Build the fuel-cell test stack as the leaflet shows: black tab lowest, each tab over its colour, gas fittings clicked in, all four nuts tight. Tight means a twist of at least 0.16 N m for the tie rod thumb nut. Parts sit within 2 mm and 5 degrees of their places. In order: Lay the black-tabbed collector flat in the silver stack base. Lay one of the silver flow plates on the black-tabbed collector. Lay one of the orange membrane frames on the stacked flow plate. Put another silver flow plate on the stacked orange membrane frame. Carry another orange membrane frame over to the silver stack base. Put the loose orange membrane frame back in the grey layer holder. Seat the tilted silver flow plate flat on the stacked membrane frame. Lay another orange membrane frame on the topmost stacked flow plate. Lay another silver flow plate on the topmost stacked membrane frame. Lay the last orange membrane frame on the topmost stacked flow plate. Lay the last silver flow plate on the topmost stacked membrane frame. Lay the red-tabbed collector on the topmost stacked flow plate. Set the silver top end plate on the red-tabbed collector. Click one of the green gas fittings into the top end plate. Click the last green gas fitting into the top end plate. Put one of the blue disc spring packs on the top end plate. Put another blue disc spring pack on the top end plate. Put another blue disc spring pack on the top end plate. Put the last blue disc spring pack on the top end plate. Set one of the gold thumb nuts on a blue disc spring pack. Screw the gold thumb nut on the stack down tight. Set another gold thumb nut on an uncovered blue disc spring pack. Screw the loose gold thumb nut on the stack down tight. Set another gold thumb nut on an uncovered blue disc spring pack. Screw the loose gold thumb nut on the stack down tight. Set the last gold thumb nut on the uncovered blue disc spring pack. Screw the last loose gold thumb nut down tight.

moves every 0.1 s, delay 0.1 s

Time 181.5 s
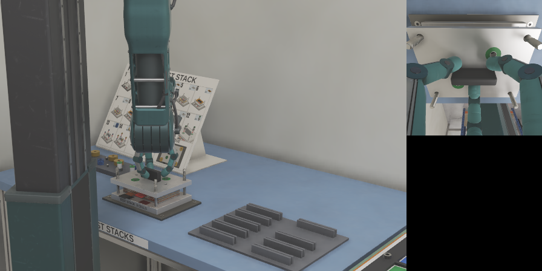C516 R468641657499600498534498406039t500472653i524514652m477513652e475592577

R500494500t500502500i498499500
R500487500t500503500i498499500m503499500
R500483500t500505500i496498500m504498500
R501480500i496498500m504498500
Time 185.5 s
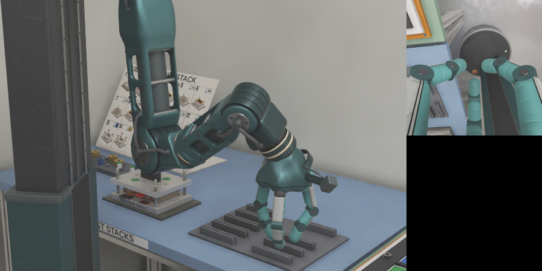C516 R534621511499600501402500479025t500479653i518510652m482510652e481594552

R469499471498513500500
R476500480499509500500
R488500490
R497500497499501501500
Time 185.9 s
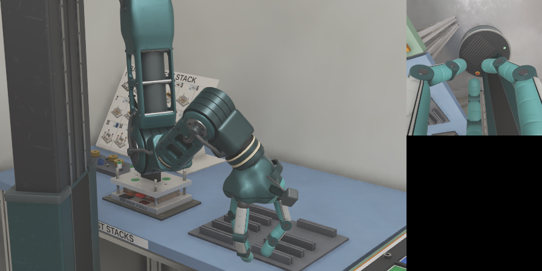C516 R522621499501600500400501495025t500479653i518510652m482510652e479594551

hold
hold
hold
hold
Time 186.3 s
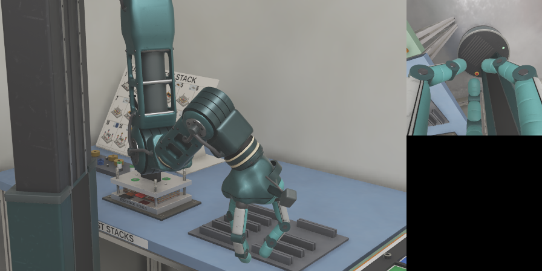C516 R522621499500600500400500495025t500479653i518510652m482510652e479594551

B498500501
B493500503
B485500505
R498499500 B476500508
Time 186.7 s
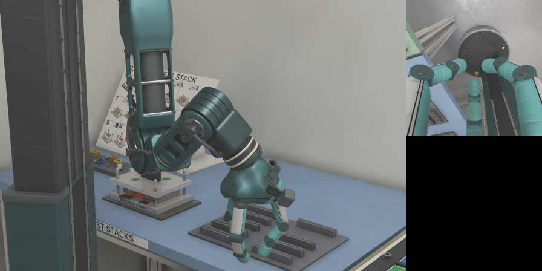C516 R520621500499600500400499495025t500479653i518510652m482510652e476594551

B468500511
B461500514
B455499516
B449499518
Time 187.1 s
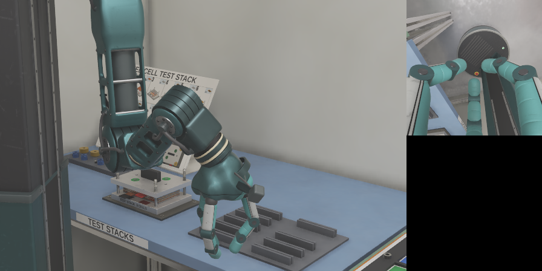C516 R507621503500600500400500491025t500479653i518510652m482510652e465594553

B444499518
B439499520
B435499522
B433499523
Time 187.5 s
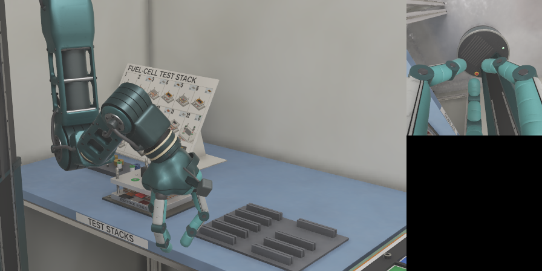C516 R482621510500600500401500485025t500479653i518510652m482510652e434594557

B431498524
R500500500 B430498524
B431498522
B432499522
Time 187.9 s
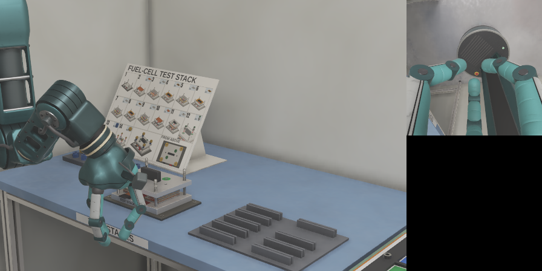C516 R455621515500600499403500477025t500479653i518510652m482510652e403594558

B434499522
B437499522
B441499521
B446499518
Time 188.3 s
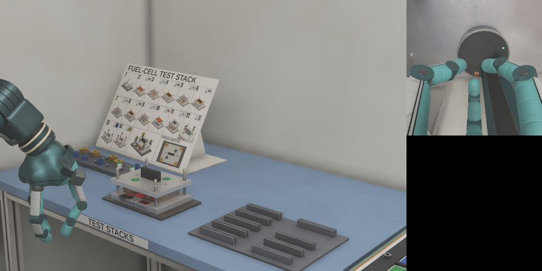C516 R432621517500600500404500472025t500479653i518510652m482510652e382594557

B452499516
B458499514
B464499512
B472499509
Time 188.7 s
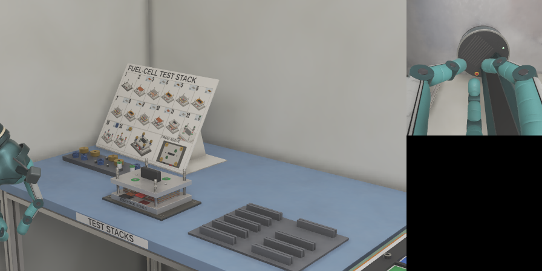C516 R414621518500600500406500467025t500479653i518510652m482510652e360594556

B480499506
B488500503
hold
B502500504
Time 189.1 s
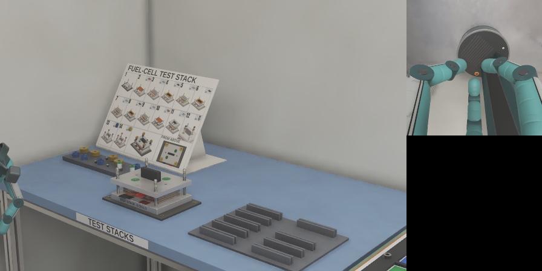C516 R407621518500600500406500465025t500479653i518510652m482510652e351594554

B505500512
B508500521
B511500528
B514500535
